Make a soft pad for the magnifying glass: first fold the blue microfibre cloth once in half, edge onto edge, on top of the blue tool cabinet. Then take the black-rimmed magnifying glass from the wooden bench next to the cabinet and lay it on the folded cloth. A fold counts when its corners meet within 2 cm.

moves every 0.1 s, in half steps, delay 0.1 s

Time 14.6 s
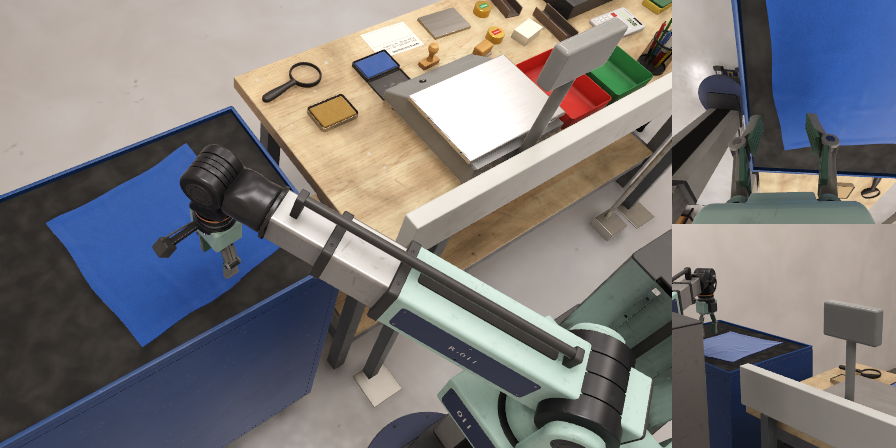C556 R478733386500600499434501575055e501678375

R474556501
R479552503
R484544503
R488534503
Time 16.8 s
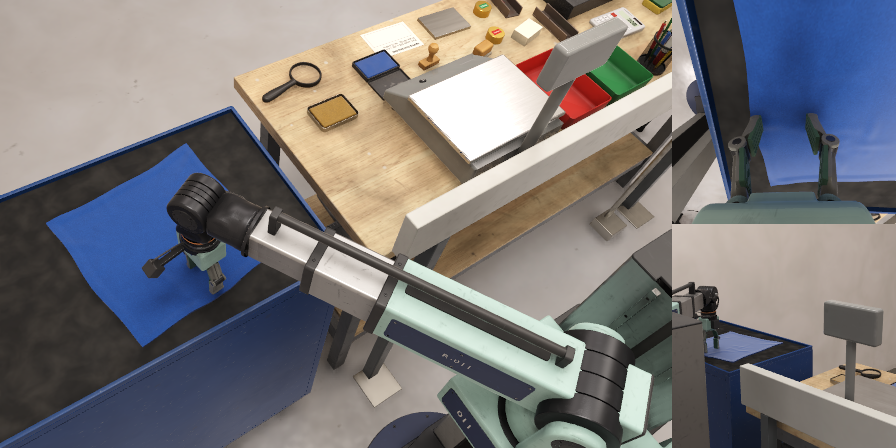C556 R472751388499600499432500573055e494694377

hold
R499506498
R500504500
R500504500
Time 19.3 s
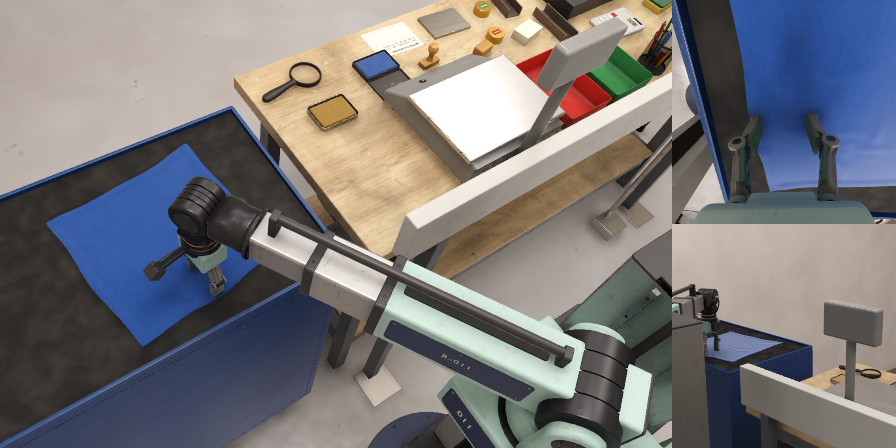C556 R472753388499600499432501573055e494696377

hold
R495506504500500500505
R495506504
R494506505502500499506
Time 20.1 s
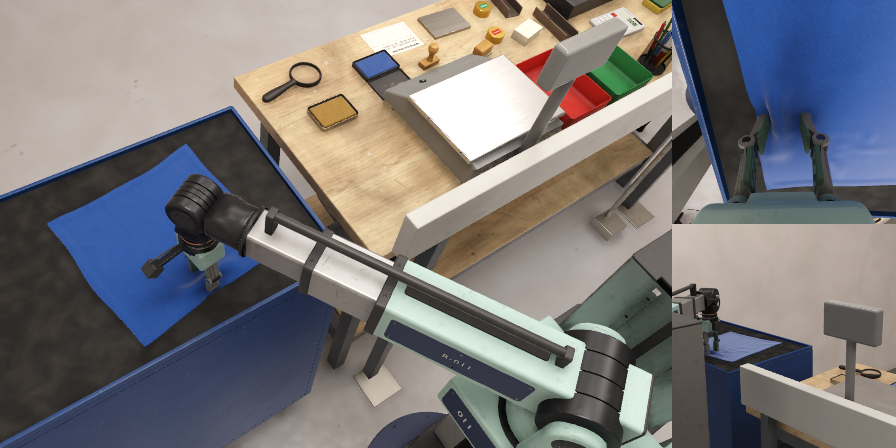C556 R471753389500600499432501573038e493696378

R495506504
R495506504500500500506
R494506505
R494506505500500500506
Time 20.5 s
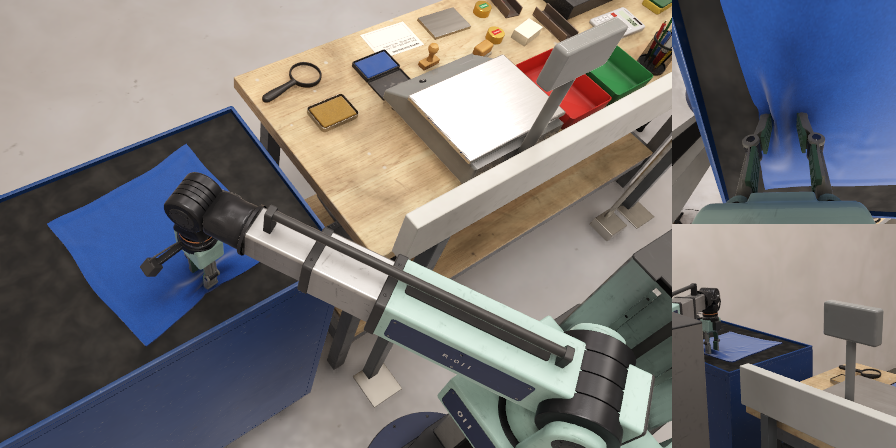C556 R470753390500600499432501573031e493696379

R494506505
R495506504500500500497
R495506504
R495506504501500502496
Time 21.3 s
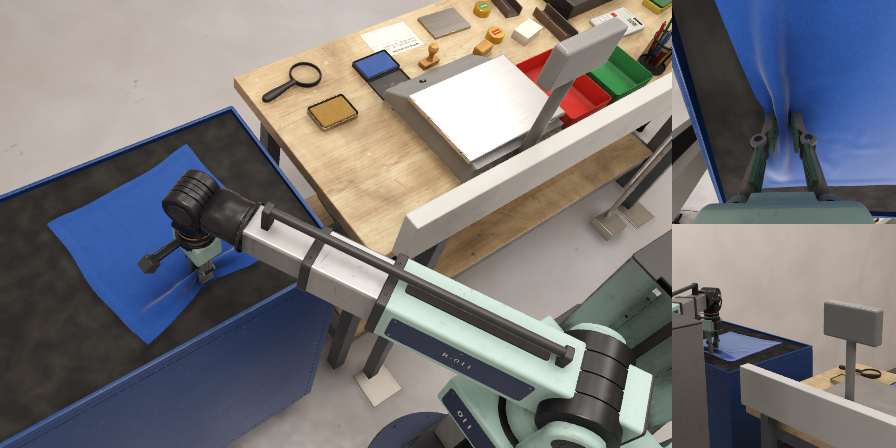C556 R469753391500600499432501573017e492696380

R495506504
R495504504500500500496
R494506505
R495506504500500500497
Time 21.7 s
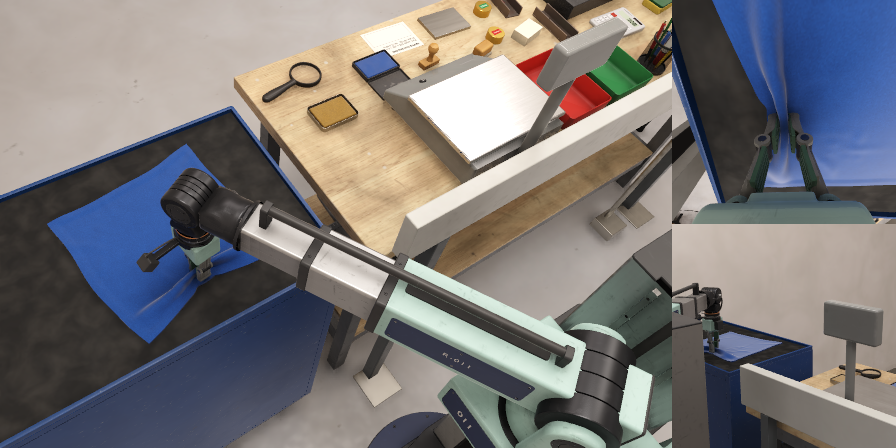C556 R469753391500600499432501573011e491696381

R495506504
R495504504502500499497
R495504507
R494506505
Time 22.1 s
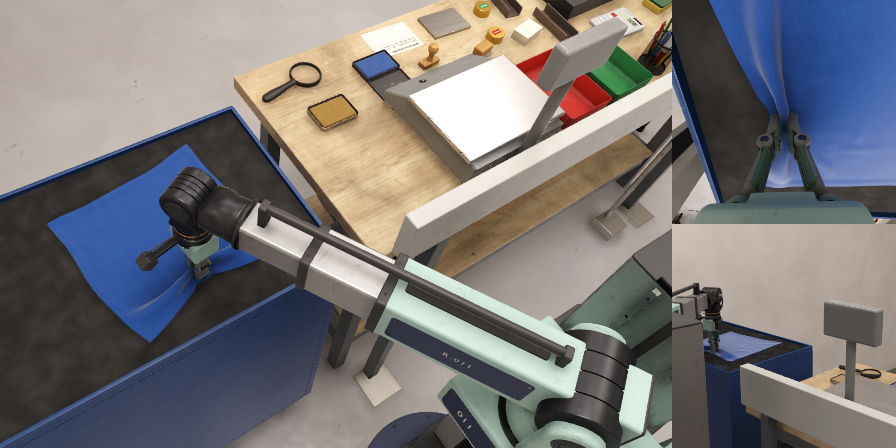C556 R468753392500600499432501573007e490696381

R495506504
hold
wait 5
R498498501498500501500
R496496500
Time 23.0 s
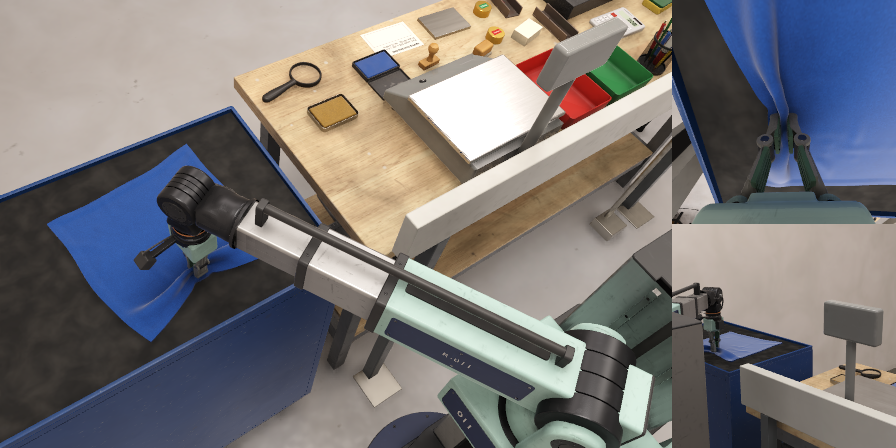C556 R468753393500600499432501573007e490696381

R494490501497500499500
R495486503
R495480504496500497500
R495476504496500497500
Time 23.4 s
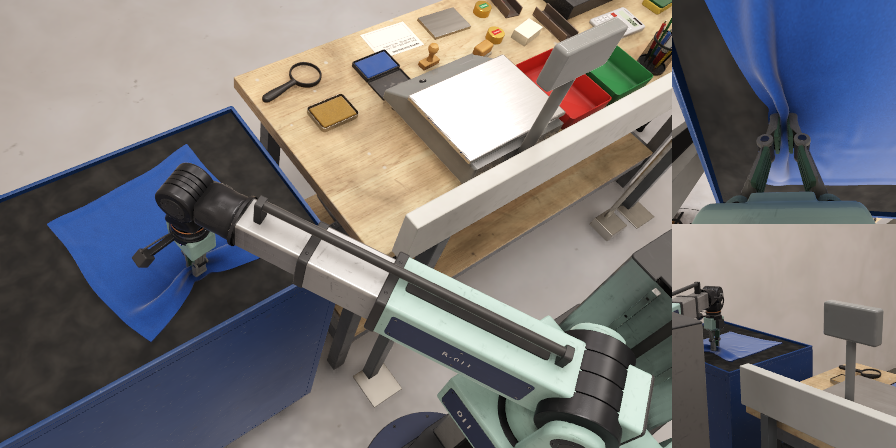C556 R467751393500600498432502573007e489695382

R494474505496500495500
R493472508496502495500
R492472511496502495500
R491474513496500495500
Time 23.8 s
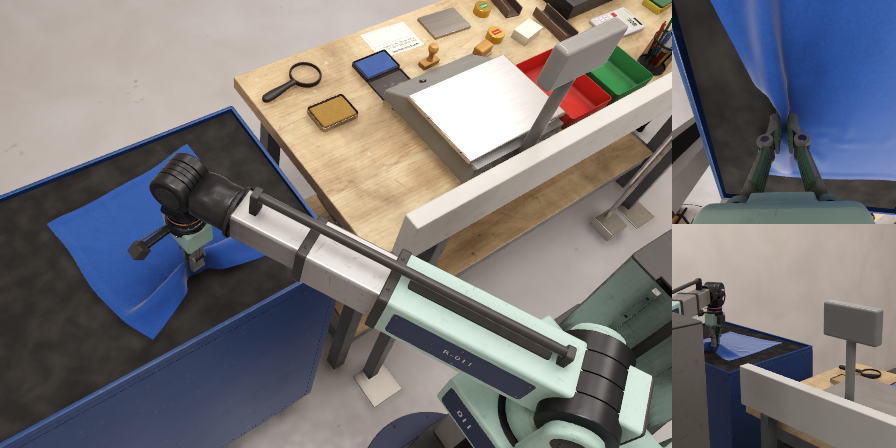C556 R466748393502600496432505573007e487691384

R489474514496500495500
R487476515496500495500
R487476515494500496500
R487476515494500496500
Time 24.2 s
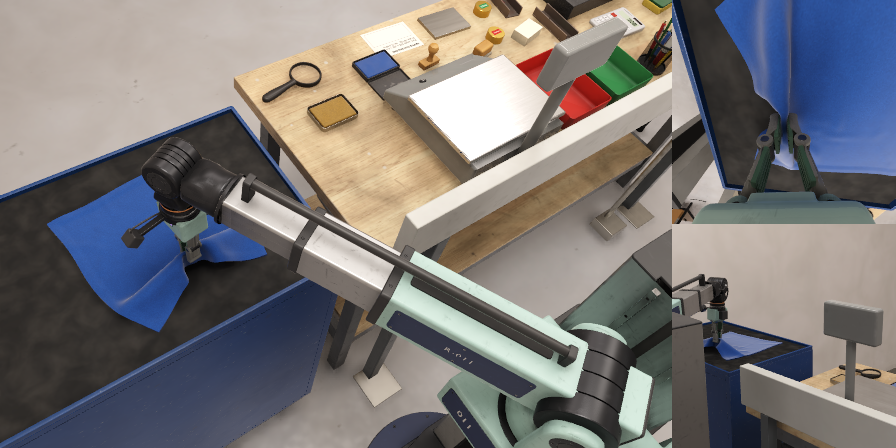C556 R464743396505600493433508573007e484688387

R487478515496500495500
R485480516496500495500
R486484513
R486488513496500497500
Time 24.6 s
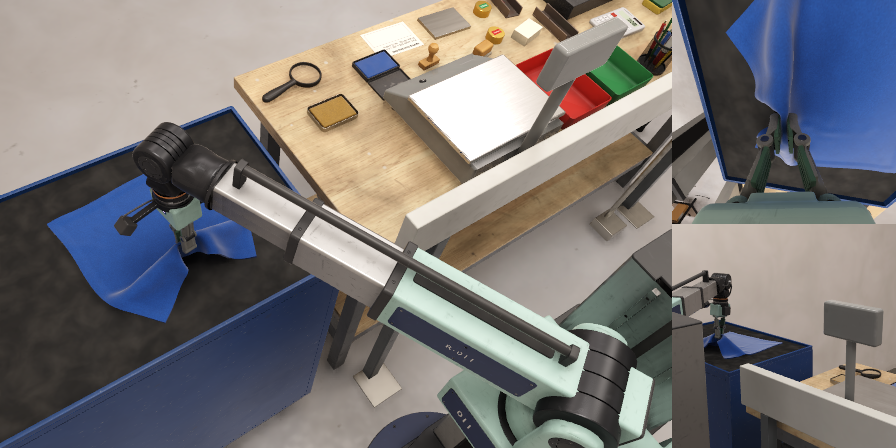C556 R462739398507599490433512573007e480685391

R487490511
R489492510498500496500
hold
R497496504
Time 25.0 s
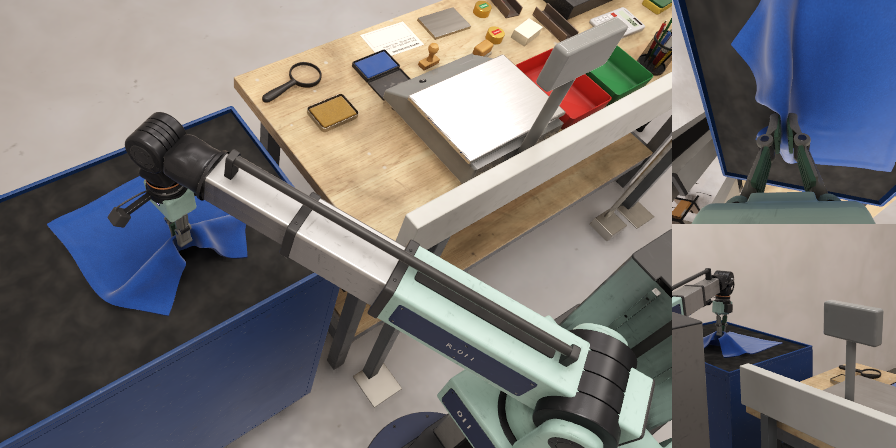C556 R460738400508599489433514573007e477683394

hold
hold
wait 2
R502502499
R505504497501500502500
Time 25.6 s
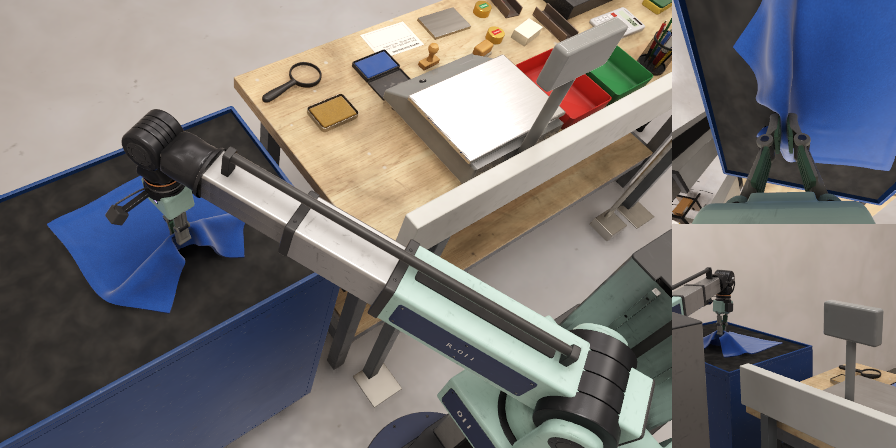C556 R460737400509599489433515573007e476683394

R508506494502500504500
R509508491
R511510490504500503500
R512512488504500503500
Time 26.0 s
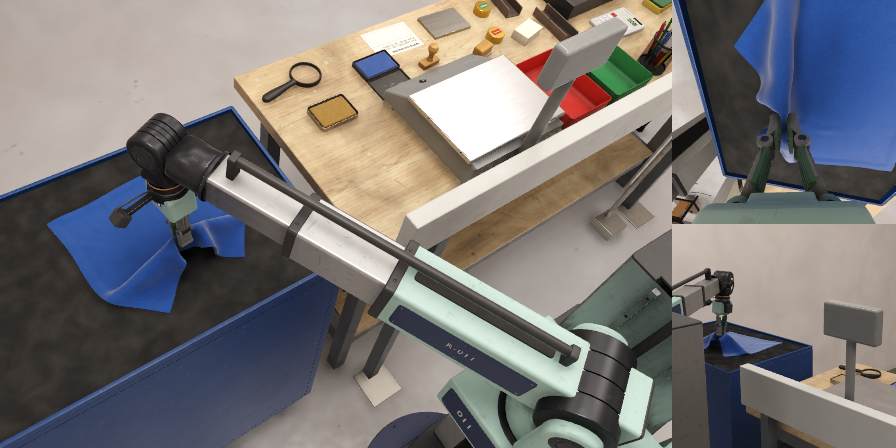C556 R461738399508599489433513573007e478683393

R514514487504500505500
R515514486505500506500
R517516485505500506500
R516518483508500507500
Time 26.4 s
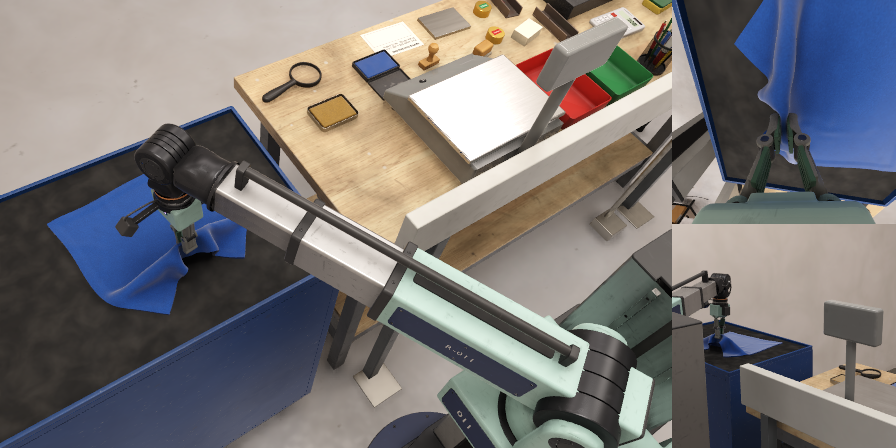C556 R463740398505600492433510573007e481685390

R515520484508500507500
R513522485508500507500
R510524488507500505500
R508526489505500506500
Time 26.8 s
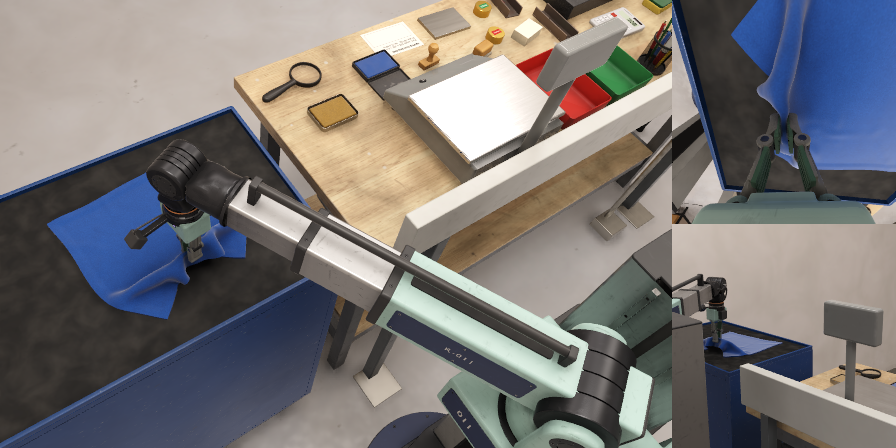C556 R465744395502600496432504573007e486688386

R505526493
R503524496
R500524500
R499522503
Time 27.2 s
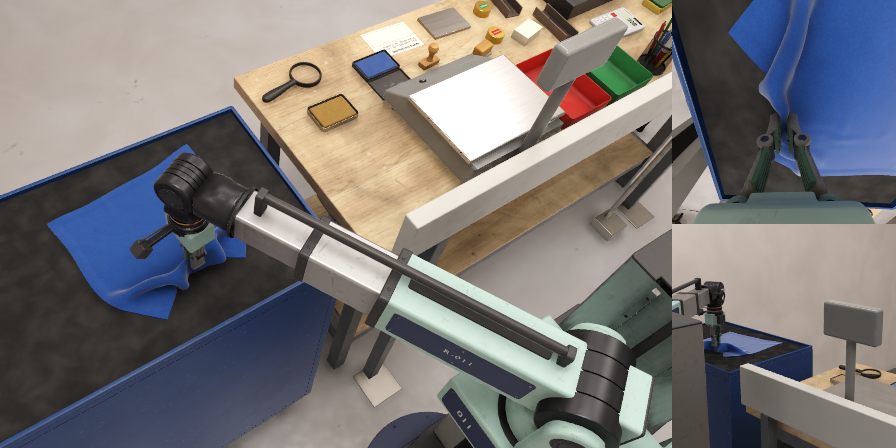C556 R466748394499600498432501574007e489691383

R497520504
R495518504502500499500
R494516505
R495512504
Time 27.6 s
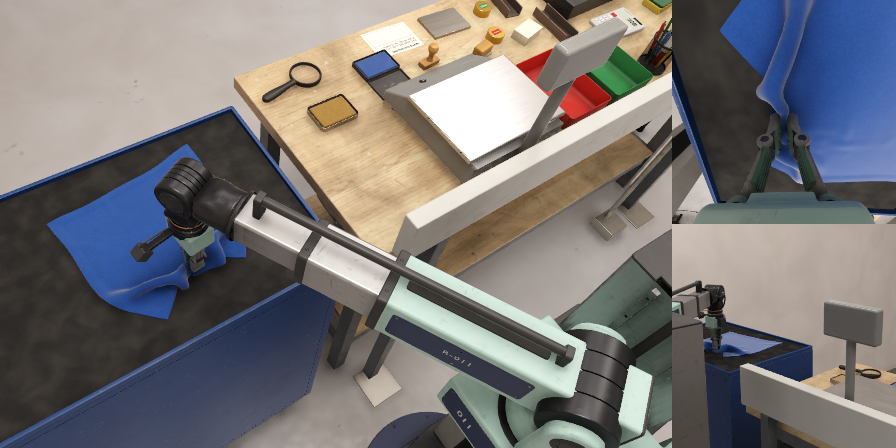C556 R466751394499600498432501573007e488694383

hold
R498504501
hold
hold
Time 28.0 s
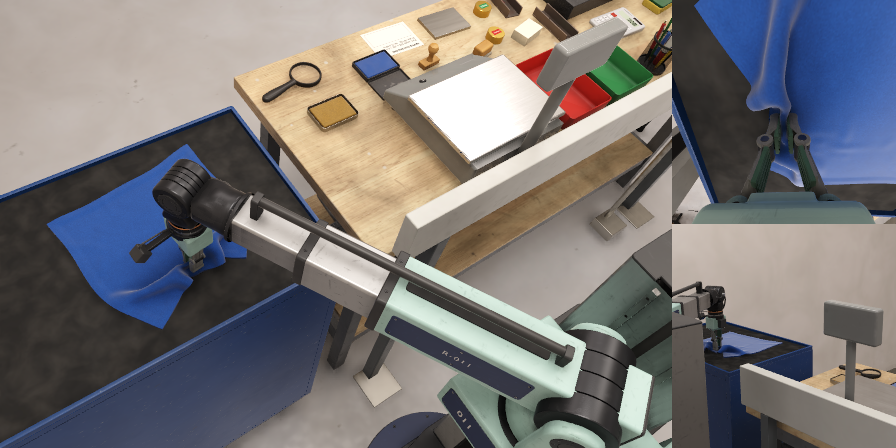C556 R465752395500600499432501573007e488695384

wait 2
R502502499500500500504
R503502496
R505502493500500500509
R507500492
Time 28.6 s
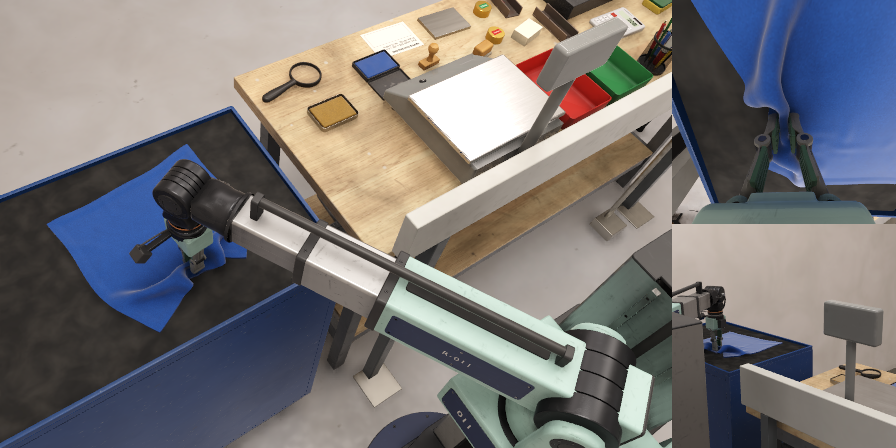C556 R466752394500600499432501573016e488695383

R507500492500500500505
R507500492
R507500492500500500505
R507500492
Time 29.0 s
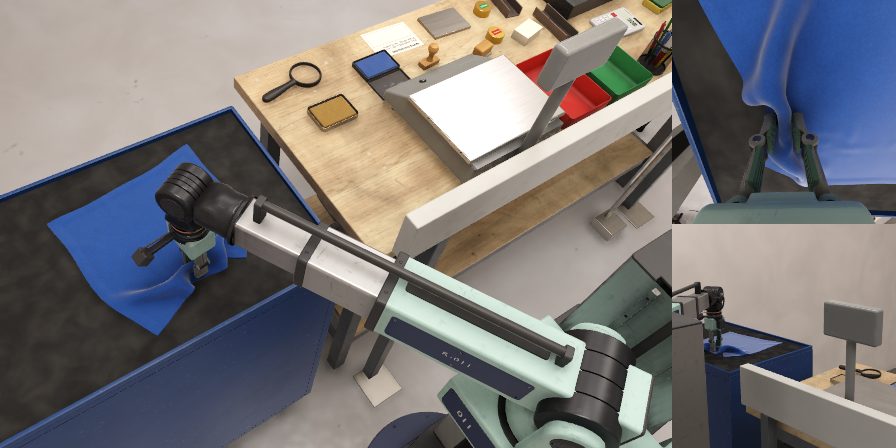C556 R467752393500600499432501574024e489695382

R507500492500500500504
R507500492
R507500492500500500505
R507500492
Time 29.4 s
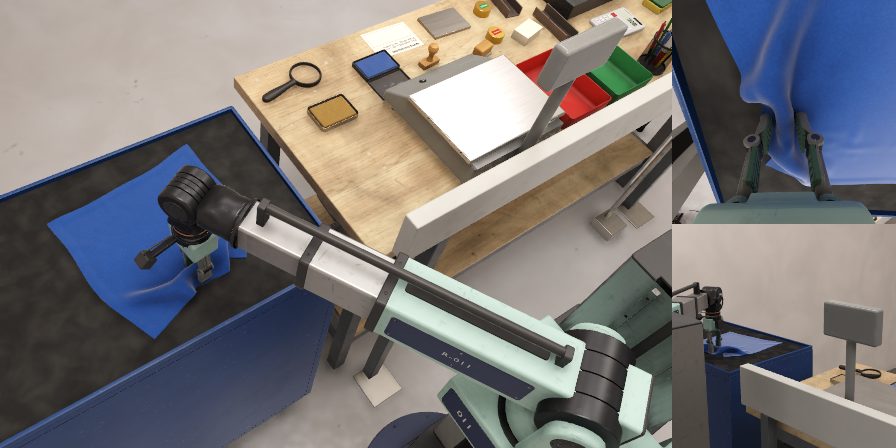C556 R468752392500600499432501574036e490695381

R507500492500500500505
R507500492
R507500492500500500505
R507500492
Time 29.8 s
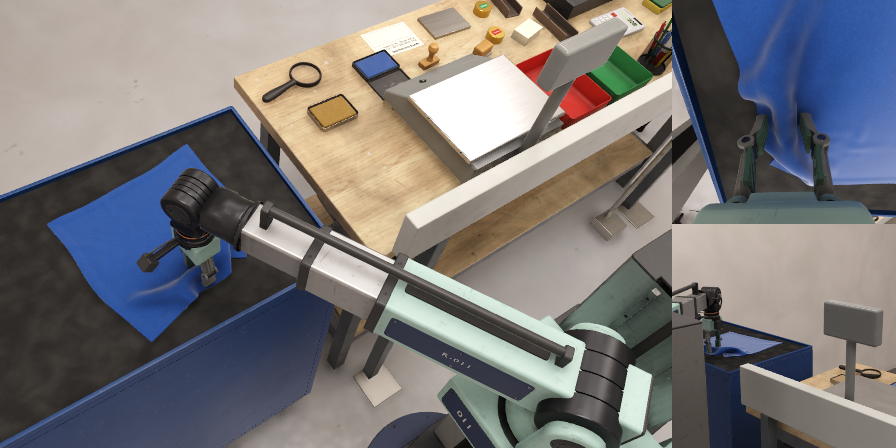C556 R469752391500600499432501574044e491695380

R507500492500500500504
R507500492
R507500492500500500505
R507500492
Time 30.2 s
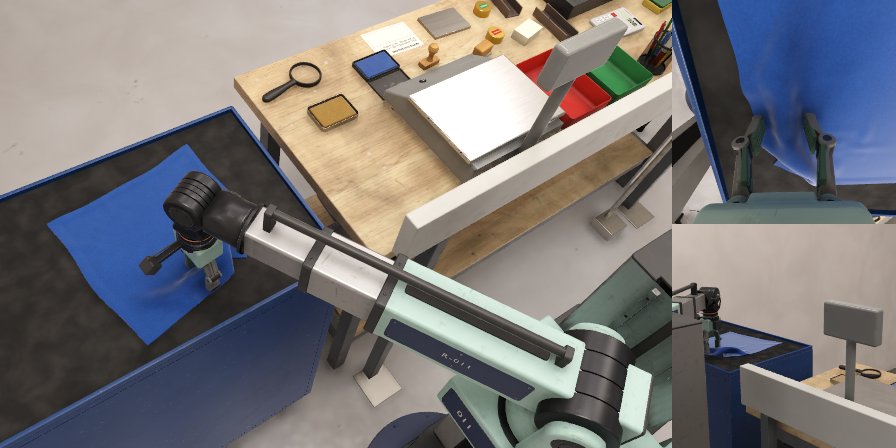C556 R470752390500600499432501574053e493695379

R505500493
hold
hold
hold
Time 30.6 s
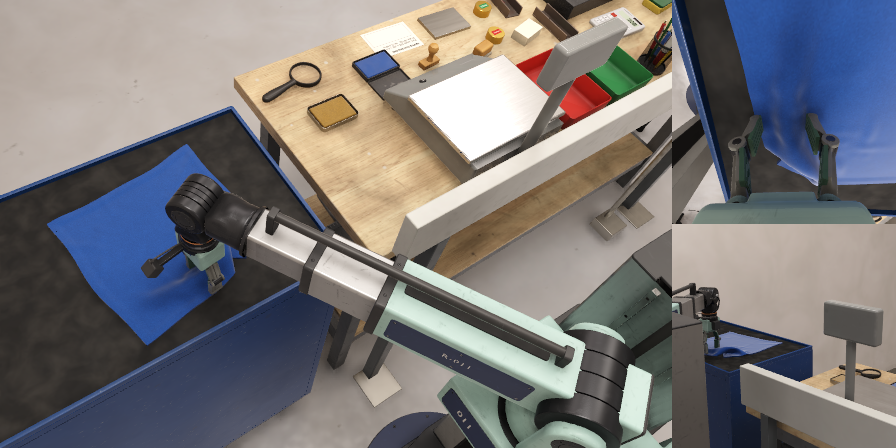C556 R471752388500600499432501574055e494695378

R501492502500504500503
R502486504500508500497
R503476505500512500500
R505472506498514501491
R507464510498518501500
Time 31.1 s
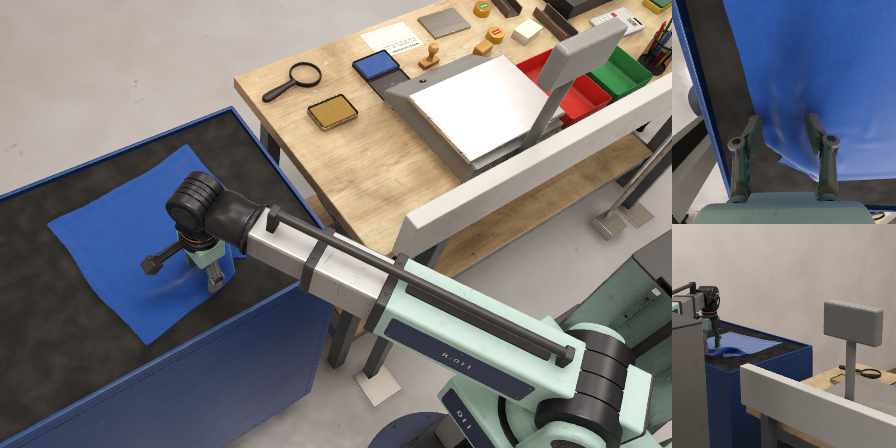C556 R471750389500600499435501576052e494694378

R511458513500522500497
R516456519500524500500
R522460523499526498497
R527464529500526500500
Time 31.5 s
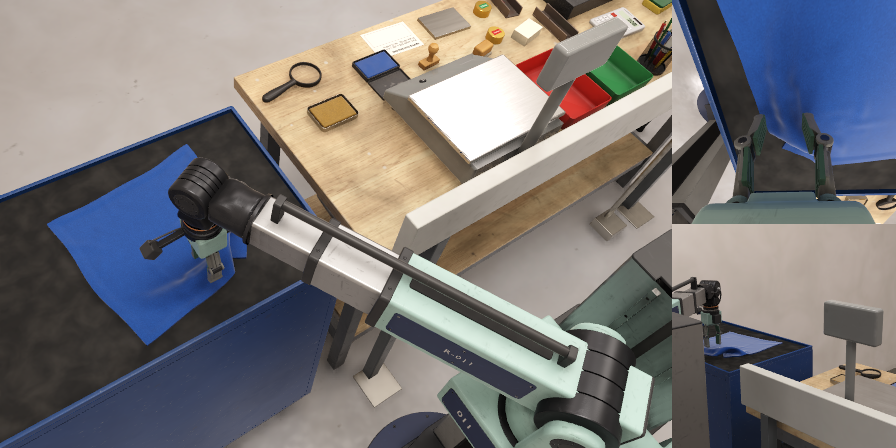C556 R473744391499600499444501583046e495688380

R530466534500528500497
R534476539500528500500
R536486542499528498497
R537496544499528498500
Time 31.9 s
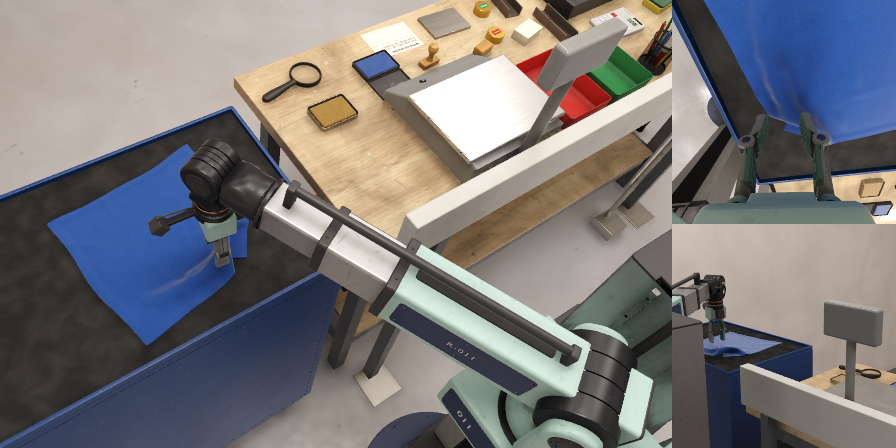C556 R478738396499600498457501590040e499684384

R535506541500526500500
R532516538500524500500
R526524532502522499500
R518528524
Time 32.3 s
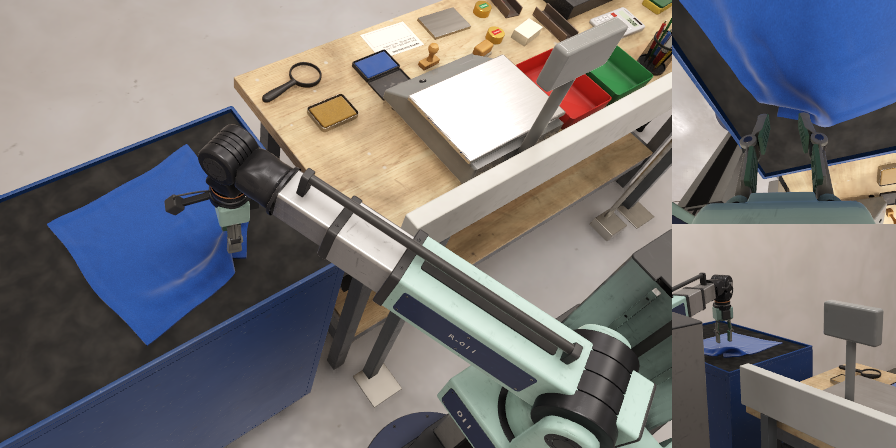C556 R483739402499600498471502596037e504684390

R512532516502508499503
R509530509
R506526504
R503516501500500500495
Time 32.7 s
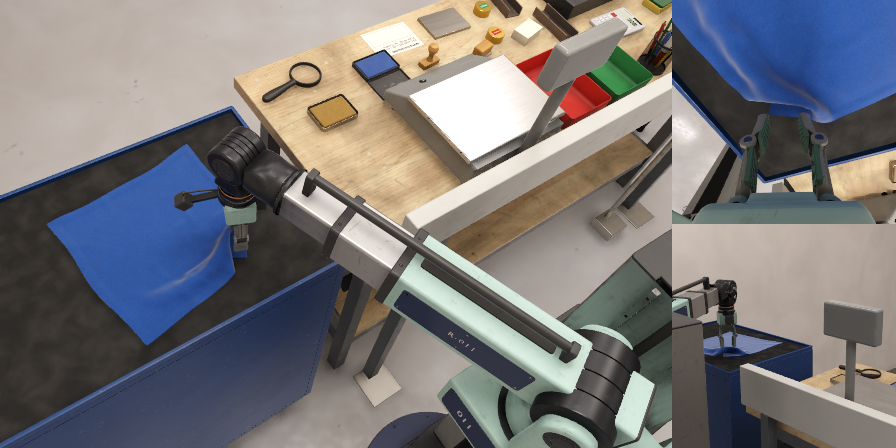C556 R486744406499600499477501597039e506688392

hold
R500504500
R500502500500500500505
hold
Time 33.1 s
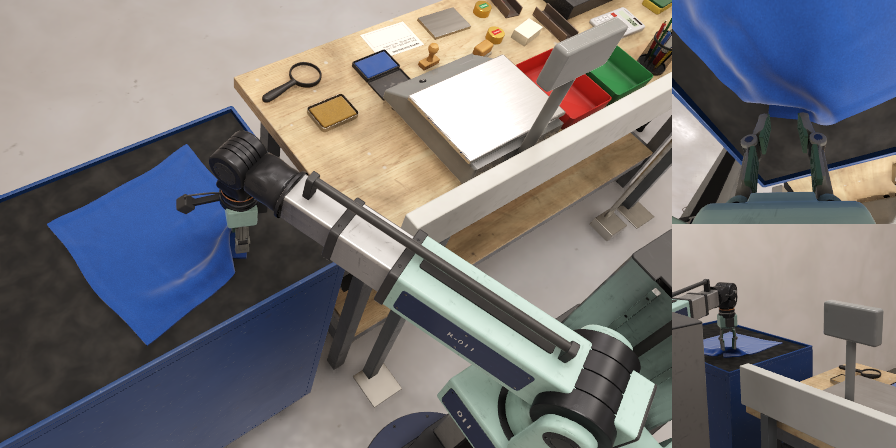C556 R486746406499600499477501597034e507690392

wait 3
R501502502
R501506502
R501510502
R501514502
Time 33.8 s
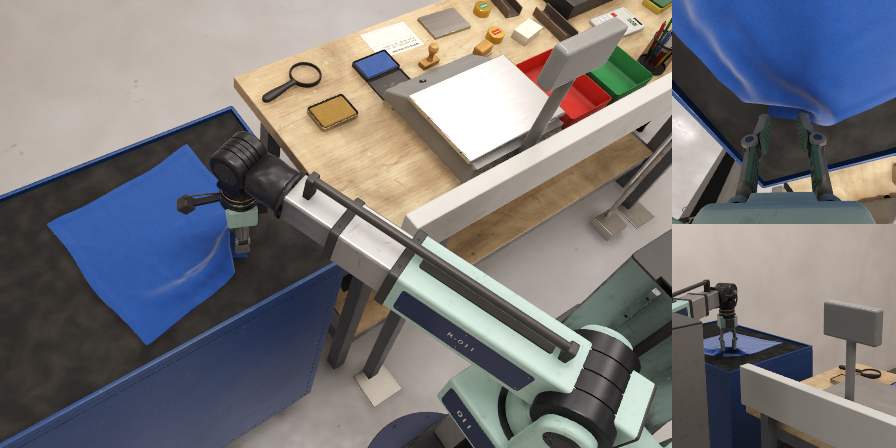C556 R486746406499600499477501597034e507690392

R501516502
R499516503
R498516501
R498516501
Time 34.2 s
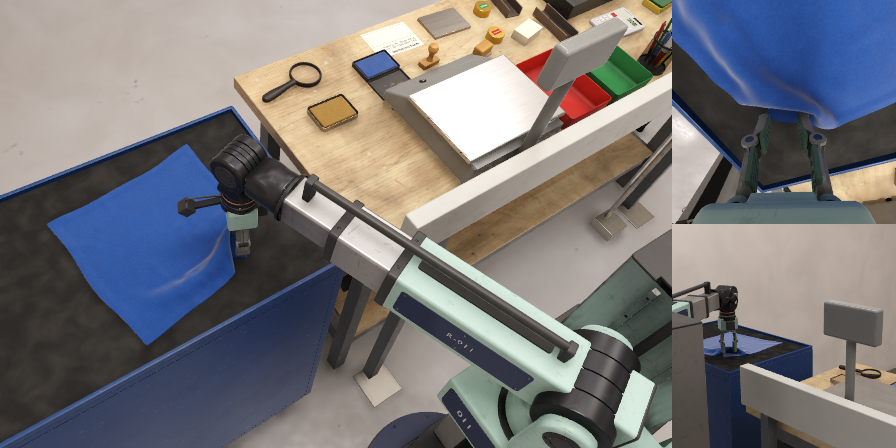C556 R486749406499600499477501597034e507692393

R500516500
R500512500
R500508500
R500506500
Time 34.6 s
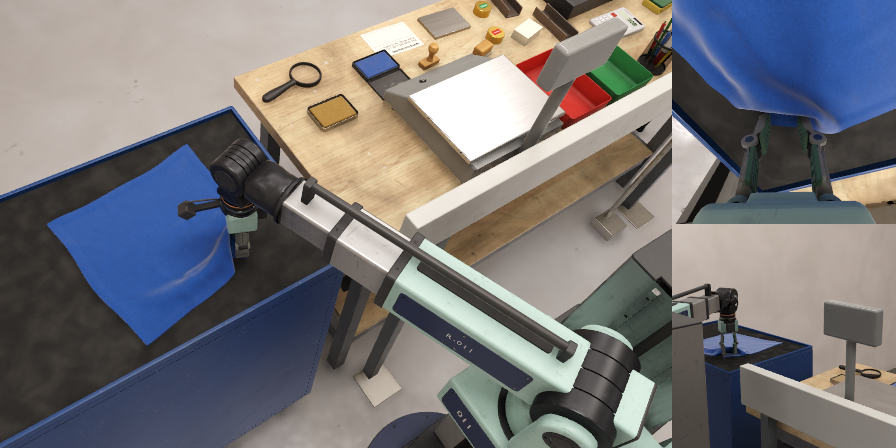C556 R486751406499600499477501597034e507694393

R502506499
R500504500
R500504500
R498504501
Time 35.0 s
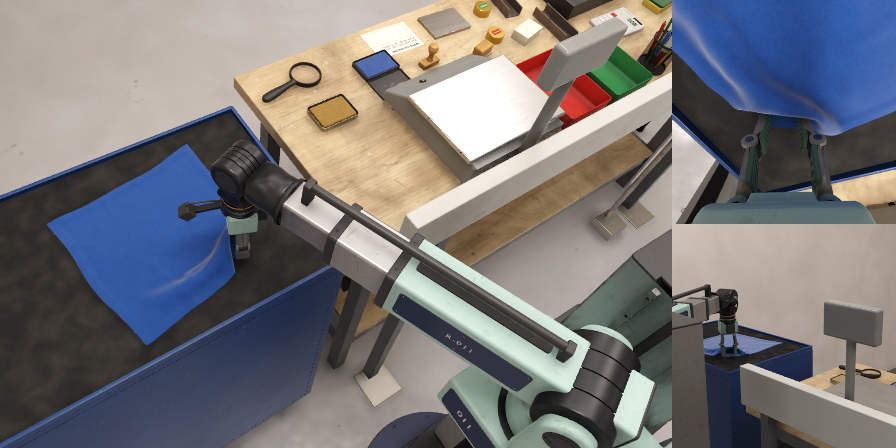C556 R486752406499600499477501597034e507695393

R498506501
R500506500
R500506500
R499506498
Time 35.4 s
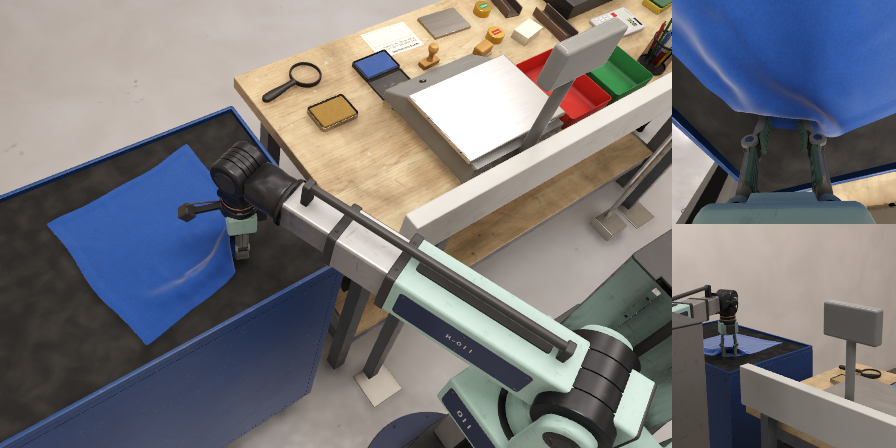C556 R486753406499600499477501597034e507696393

R499506498
R500500500
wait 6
R499502498
R499504498
hold
R500504500
hold
R500506500500500500497
hold
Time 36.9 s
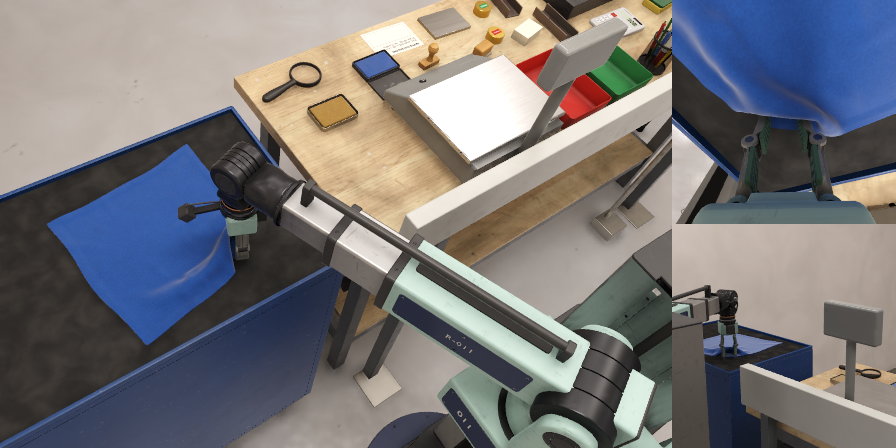C556 R486753406499600499477501597034e507696392

R498504501
hold
R498506501498500501497
hold
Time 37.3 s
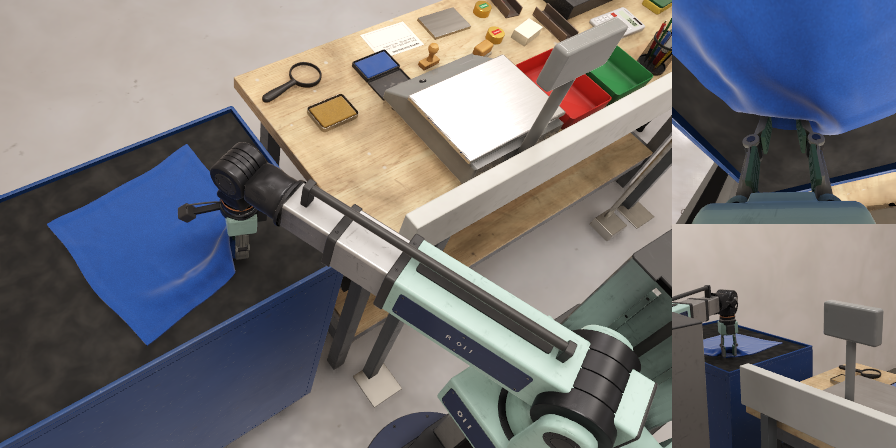C556 R486753406499600499477501597032e507696392

R500504500500500500497
R498504501
R499506503499500498497
hold
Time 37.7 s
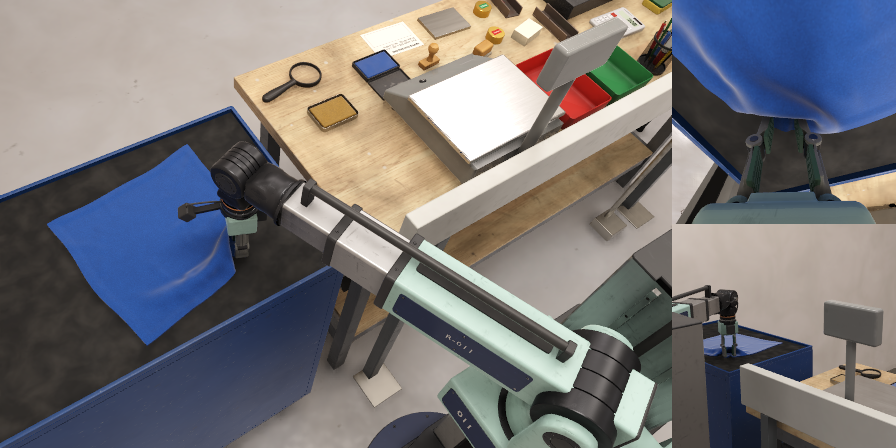C556 R486753406499600499477501597026e507696393

R499506503500500500497
R499504503500500500500
hold
R499506503
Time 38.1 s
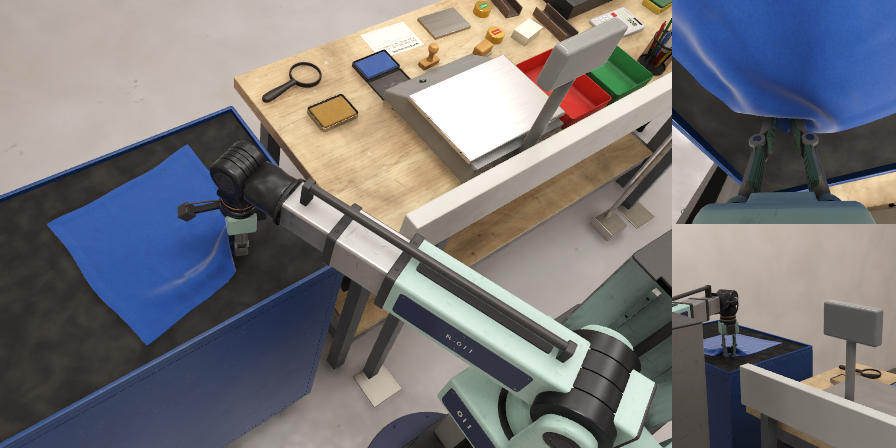C556 R486753407499600499477501597021e506696393

hold
hold
hold
hold
R500504500
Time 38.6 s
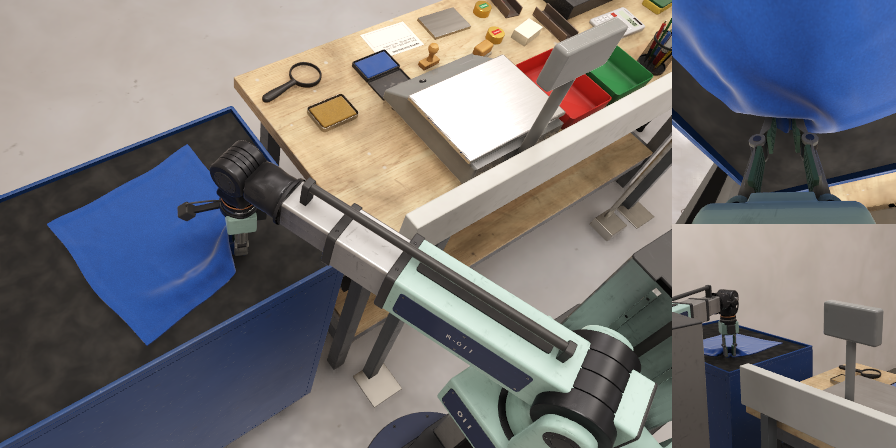C556 R486753407499600499477501597021e506696393

hold
hold
hold
R499506503
hold
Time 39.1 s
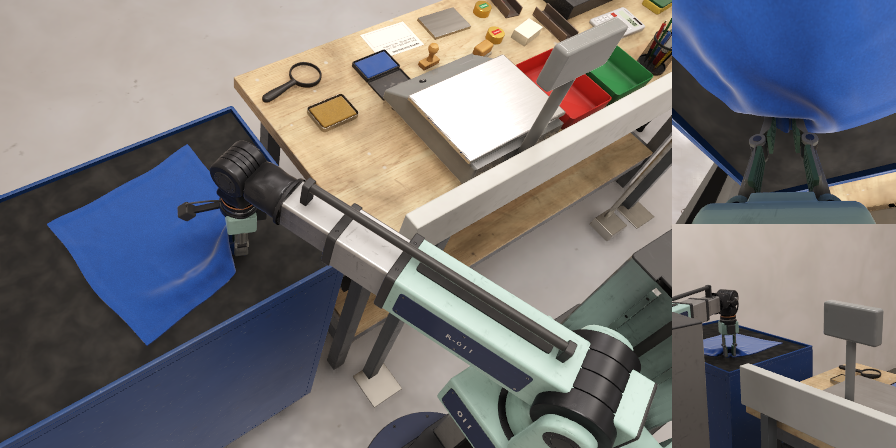C556 R486753407499600499477501597021e506696393

hold
hold
R500504500
hold
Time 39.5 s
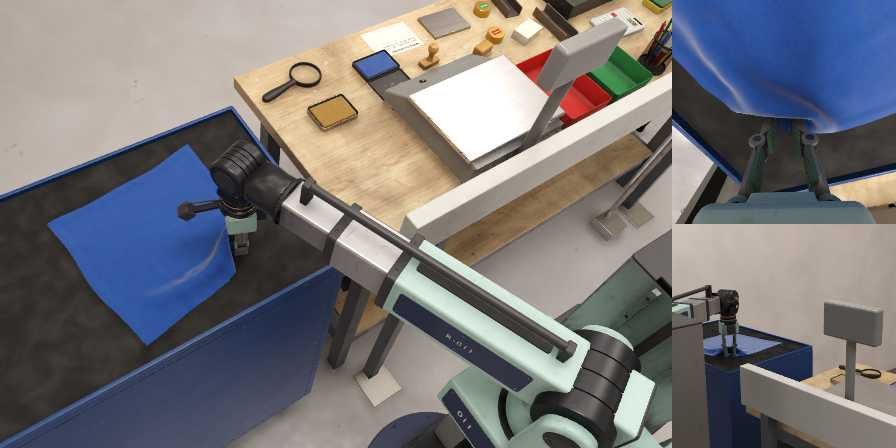C556 R486753407499600499477501597021e506696393

R500506500
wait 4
R500504500
hold
hold
R501506502
hold
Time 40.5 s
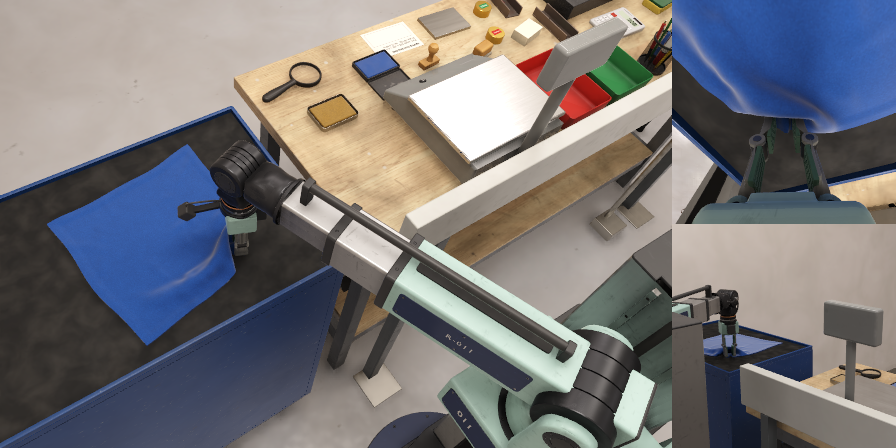C556 R486753407499600499477501597021e506696393

hold
hold
R500504500
hold
R500506500
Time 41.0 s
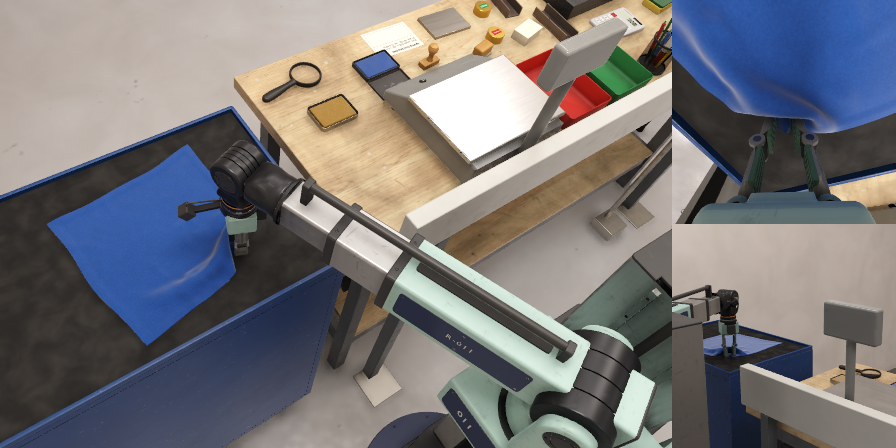C556 R486753407499600499477501597021e507696393

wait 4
R500504500
hold
hold
R501506502
hold
hold
hold
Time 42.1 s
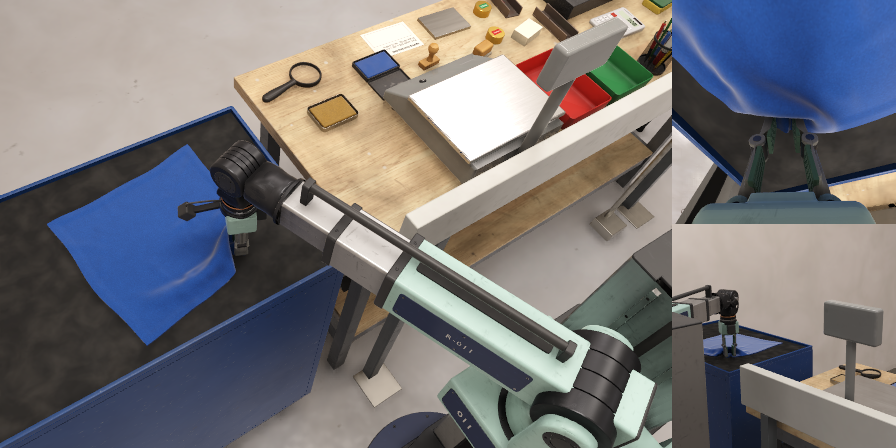C556 R486753407499600499477501597021e507696393

R500504500
hold
R500506500
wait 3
R501504502500500500497
R499504503
